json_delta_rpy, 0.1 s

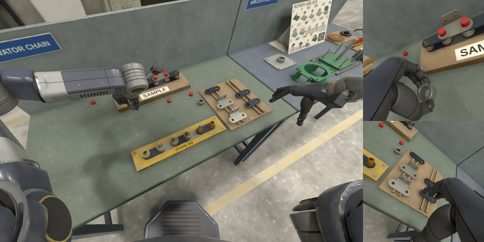R 432 -369 1042, 0 0 -100, 90 43 0, 96, tips 15 -12 123, 21 106 124, 4 106 125, -13 107 122, -28 104 102. L 529 210 962, 0 0 -100, -65 -76 0, 26, tips 15 -25 124, 24 -66 125, 6 -65 125, -10 -43 56, -22 -42 51. Base. Head 0 54. Camera 106 -1 1434, 58 0 -81, 0 -100 0

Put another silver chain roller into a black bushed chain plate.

{"left": {"position": {"x": -5.3, "y": -22.4, "z": -0.3}, "rotation": {"roll": 0.0, "pitch": 0.0, "yaw": -1.6}, "grip": 0.11}}
